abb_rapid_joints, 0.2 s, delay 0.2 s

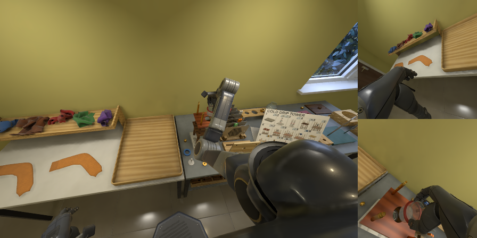R joints 15 47 28 83 -10 -89 -29, 541 -480 374, -3 -9 -100, 95 -30 0, 46, tips 15 16 124, 24 75 125, 6 78 125, -10 43 56, -22 42 51. L joints 69 -40 -16 133 22 -62 -48, 298 296 254, 12 4 -99, -95 -28 -13, 96, tips 15 12 123, 21 -106 124, 4 -106 125, -13 -107 122, -28 -104 102. Torso joints 760. Base. Head -26 46. Camera 106 -37 863, 63 -30 -72, -44 -90 0
T_ROB_R: MoveAbsJ [14.8,46.6,28.3,83.2,-9.7,-88.9,-29.3], vmax, fine, tool0;
T_ROB_R: g_MoveTo 45.8;
T_ROB_R: Set_thumb [15.2,15.7,124.2];
T_ROB_R: Set_index [23.6,75.3,125.1];
T_ROB_R: Set_middle [6.3,77.8,125.1];
T_ROB_R: Set_ring [-10.3,42.9,56.2];
T_ROB_R: Set_little [-21.9,41.9,51.3];
T_ROB_L: MoveAbsJ [69.4,-39.9,-15.9,133.1,21.6,-61.9,-48.2], vmax, fine, tool0;
T_ROB_L: g_MoveTo 96.0;
T_ROB_L: Set_thumb [15.0,12.0,123.1];
T_ROB_L: Set_index [21.1,-105.7,124.2];
T_ROB_L: Set_middle [4.0,-106.2,125.3];
T_ROB_L: Set_ring [-12.5,-106.9,121.6];
T_ROB_L: Set_little [-28.2,-104.4,102.2];
Set_torso [760.1];
Set_base [0.0,0.0,0.0];
Set_head [-25.8,45.7];

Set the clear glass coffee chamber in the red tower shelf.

T_ROB_R: MoveAbsJ [14.6,45.6,28.5,83.2,-9.3,-87.7,-29.2], vmax, fine, tool0;
T_ROB_R: g_MoveTo 31.1;
T_ROB_R: Set_thumb [16.3,33.8,121.1];
T_ROB_R: Set_index [22.7,67.1,123.3];
T_ROB_R: Set_middle [6.3,68.4,123.0];
T_ROB_R: Set_ring [-10.6,42.4,55.7];
T_ROB_R: Set_little [-21.3,41.0,52.0];
Set_base [0.1,0.1,0.0];
